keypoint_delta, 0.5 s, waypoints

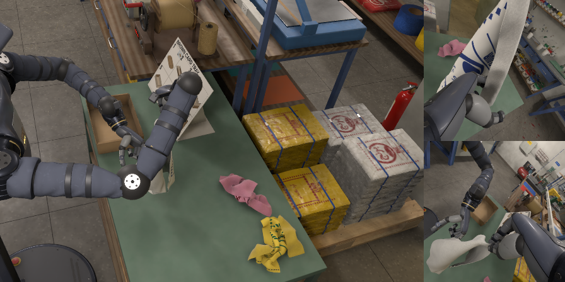R -47 957 1033, 0 100 0, -54 0 84, 0, tips 13 38 125, 18 49 125, 6 44 123, -10 43 56, -22 42 51. L -148 1141 970, -3 45 -89, -96 -26 -10, 40, tips 15 -19 125, 24 -75 125, 6 -74 126, -10 -40 66, -22 -39 59. Base. Camera 2270, 8 72 69, 99 -11 0

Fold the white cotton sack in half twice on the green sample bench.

R500500500502499497497499505t505525490i502488495m499495497r500500500l501499500 L499500501t500500500i500500500m500500500r500500499l501500501 B500500499
